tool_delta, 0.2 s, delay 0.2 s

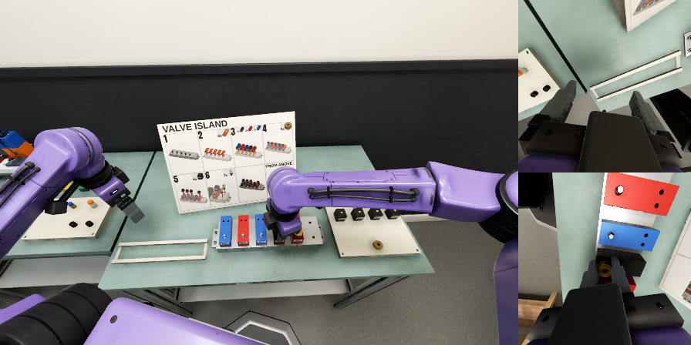R 58 532 242, 0 100 0, -38 0 93, 23. L -358 463 282, 0 100 0, 84 0 -54, 92. Base. Head 14 49. Camera 611, 0 75 66, 100 0 0

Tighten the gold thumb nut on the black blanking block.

R500499499500500616477 L500501500 B500500500
